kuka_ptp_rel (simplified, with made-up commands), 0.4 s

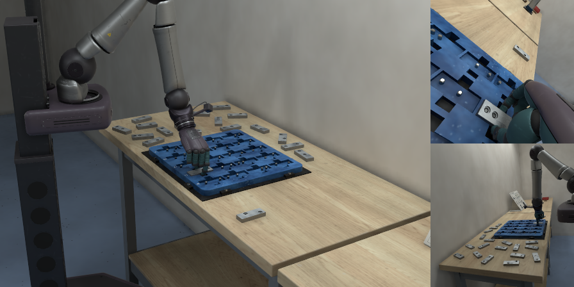R joints 11 47 -5 124 -113 29 170, 407 -190 28, 0 0 -100, 29 -96 0, 11, tips 15 29 124, 15 67 125, 6 44 64, -10 41 57, -19 34 62. Torso joints 761. Base. Camera -7 -1902 810, 24 90 -37, 97 -26 0

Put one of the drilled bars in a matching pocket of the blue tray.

PTP_REL {A1 1.61, A2 0.14, A3 1.75, A4 -0.09, A5 0.01, A6 1.16, A7 -0.70}
GRIP(11.8)
SET_thumb({thumb_x -4.7, thumb_y -42.8, thumb_z 20.8})
SET_index({index_x -7.8, index_y 43.0, index_z 22.1})
SET_little({little_x -0.4, little_y -0.2, little_z -0.2})
